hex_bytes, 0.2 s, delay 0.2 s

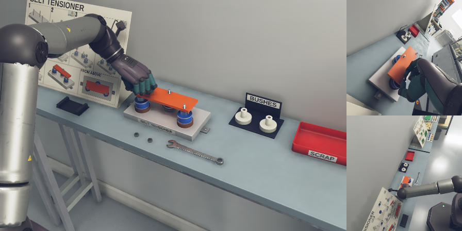R -137 683 926, 0 100 0, 93 0 -38, 6, tips 18 31 107, 18 62 108, 6 43 74, -10 40 66, -21 39 59. Base. Camera 1641, -4 64 77, 100 6 0

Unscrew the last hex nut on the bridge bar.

8018097FC7FD7FB554FFF8008008007EF81E802800800800800800800800800800800800800
